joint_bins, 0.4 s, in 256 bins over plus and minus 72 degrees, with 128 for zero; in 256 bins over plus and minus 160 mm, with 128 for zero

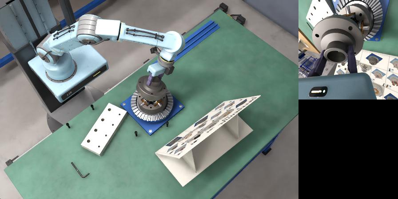R joints -17 40 30 71 -74 112 12, 564 239 205, 0 -43 -90, 0 90 -43, 52. Torso joints 488. Base. Camera 1176 -290 1453, -39 30 -87, 66 75 -4

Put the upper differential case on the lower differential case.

130 128 130 131 131 123 132 148 128 128 128 128
